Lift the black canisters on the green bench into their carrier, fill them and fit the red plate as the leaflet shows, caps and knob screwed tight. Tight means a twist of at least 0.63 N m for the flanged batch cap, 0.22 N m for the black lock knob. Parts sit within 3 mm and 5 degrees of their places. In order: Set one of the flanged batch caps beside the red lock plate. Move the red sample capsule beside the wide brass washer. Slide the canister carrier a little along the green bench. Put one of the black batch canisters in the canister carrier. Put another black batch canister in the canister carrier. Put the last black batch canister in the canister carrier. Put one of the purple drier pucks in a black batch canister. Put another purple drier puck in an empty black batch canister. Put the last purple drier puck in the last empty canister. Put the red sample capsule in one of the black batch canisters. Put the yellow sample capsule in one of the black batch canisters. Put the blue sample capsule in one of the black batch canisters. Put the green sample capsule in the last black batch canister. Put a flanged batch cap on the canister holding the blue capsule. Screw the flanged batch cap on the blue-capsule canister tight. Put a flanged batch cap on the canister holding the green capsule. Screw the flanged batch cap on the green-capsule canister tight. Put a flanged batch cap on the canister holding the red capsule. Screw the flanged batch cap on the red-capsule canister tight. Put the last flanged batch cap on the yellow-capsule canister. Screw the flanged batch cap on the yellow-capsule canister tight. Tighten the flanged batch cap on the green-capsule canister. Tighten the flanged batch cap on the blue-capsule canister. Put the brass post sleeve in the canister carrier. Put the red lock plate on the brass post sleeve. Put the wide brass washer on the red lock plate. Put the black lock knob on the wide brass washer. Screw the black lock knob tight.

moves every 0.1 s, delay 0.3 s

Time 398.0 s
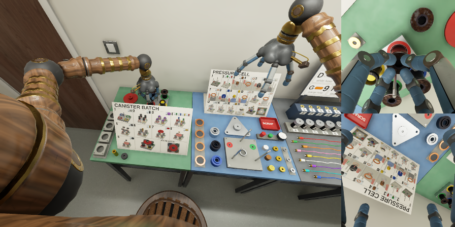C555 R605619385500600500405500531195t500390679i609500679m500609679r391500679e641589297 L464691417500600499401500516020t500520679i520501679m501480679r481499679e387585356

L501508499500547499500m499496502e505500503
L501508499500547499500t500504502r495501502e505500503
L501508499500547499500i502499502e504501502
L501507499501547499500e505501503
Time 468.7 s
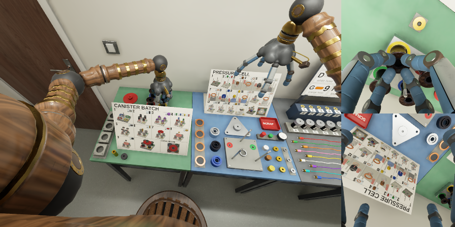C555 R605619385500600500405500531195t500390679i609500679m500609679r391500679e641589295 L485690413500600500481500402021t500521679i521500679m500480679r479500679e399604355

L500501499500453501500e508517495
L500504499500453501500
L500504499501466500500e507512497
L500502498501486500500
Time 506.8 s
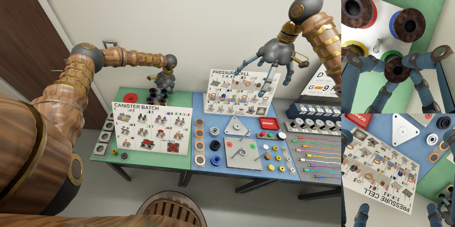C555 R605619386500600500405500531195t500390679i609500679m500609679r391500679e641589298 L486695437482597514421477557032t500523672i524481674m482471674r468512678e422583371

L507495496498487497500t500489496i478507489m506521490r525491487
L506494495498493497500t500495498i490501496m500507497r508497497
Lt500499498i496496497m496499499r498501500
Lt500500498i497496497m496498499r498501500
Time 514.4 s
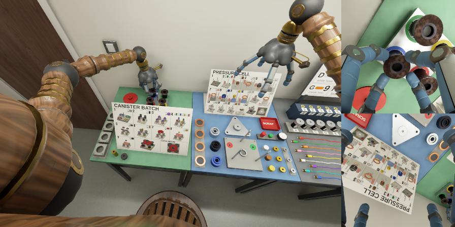C555 R605619385500600500405500531195t500390679i609500679m500609679r391500679e641589295 L467693437518598496596482477049t500530679i536499679m500461679r464500679e397594358

Li466498481m500531483
Lt500483490m499530484
Li467498482
hold
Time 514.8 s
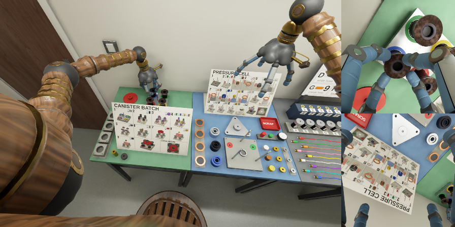C555 R605619385500600500405500531195t500390679i609500679m500609679r391500679e641589295 L467694437518598495595481477039t500525676i533502678m500467677r467504678e397594358

hold
L501503498
L504508498
L505512497
L505515497
L506519497500500501500
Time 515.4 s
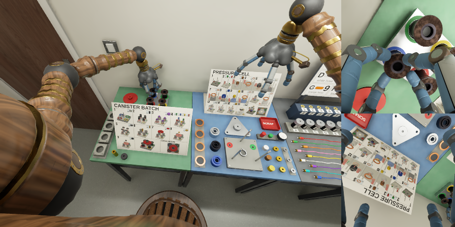C555 R605619385500600500405500531195t500390679i609500679m500609679r391500679e641589296 L468694437519598496595481477038t500524676i533502678m500467677r467504678e397595358

L508523496
L507523496
hold
Lt500486493
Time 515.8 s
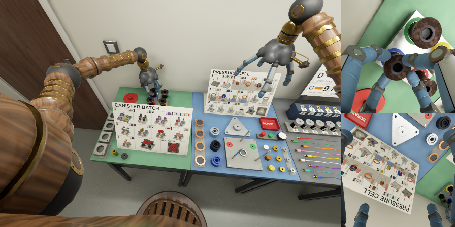C555 R605619386500600500405500531195t500390679i609500679m500609679r391500679e641589297 L469695439519598496595480477037t500523674i533501678m500467676r467503678e399596360

hold
L505522496500501501500
L505522496500508501500
L505522496499515502500
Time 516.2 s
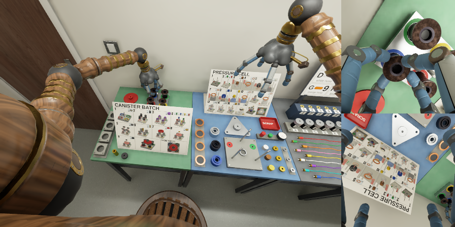C555 R606619386500600500405500531195t500390679i609500679m500609679r391500679e641589298 L470695439519598496595480477037t500522673i533499677m500465677r467503678e399596360

L506522495499518502500e519507505
L505522494500519502500e518506506
L504521493500520502500e518507505
L504521493500520502500e518508505
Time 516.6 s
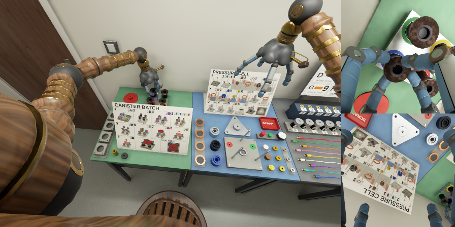C555 R606619386500600500405500531195t500390679i609500679m500609679r391500679e641589298 L470695439519598494591480464037t500522673i530496676m494465677r466506678e402596361

L503521494500520501500e518509505
L503521493500519502500
L502521494500513502500
hold
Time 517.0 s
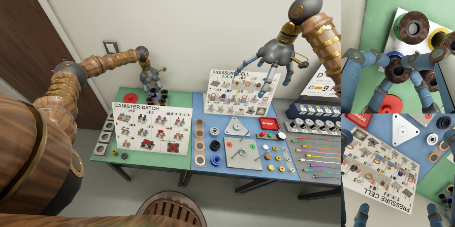C555 R605619386500600500405500531195t500390679i609500679m500609679r391500679e641589297 L470695439517598489578480441036t500521672i527494675m488465676r464510679e405595363

hold
L500521494501511502500
L500521493501519502500
L500521494501521502500
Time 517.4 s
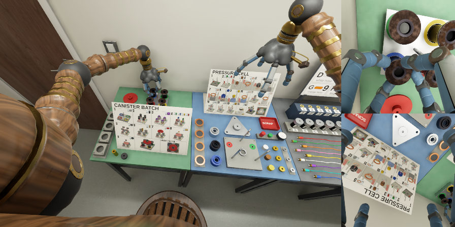C555 R605619386500600500405500531195t500390679i609500679m500609679r391500679e641589297 L470695439515598486570480432036t500520672i525493674m484465676r464512679e407595363

L500521494501520501500
L500521495501513501500
hold
hold
